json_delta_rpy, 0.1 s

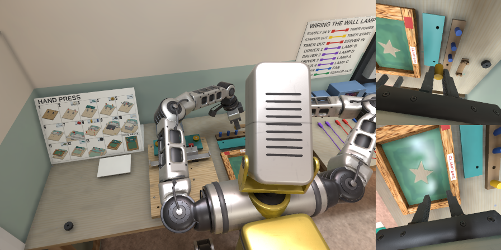R 354 -177 93, 0 1 -100, 100 0 0, 36. L 486 -98 110, -3 -35 -94, 99 -10 1, 19. Base. Camera -216 229 814, 72 -10 -68, -17 -99 -3

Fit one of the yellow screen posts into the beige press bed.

{"left": {"position": {"x": -11.1, "y": 21.2, "z": 0.5}, "rotation": {"roll": 0.2, "pitch": 0.0, "yaw": -2.1}, "grip": 0.09}}
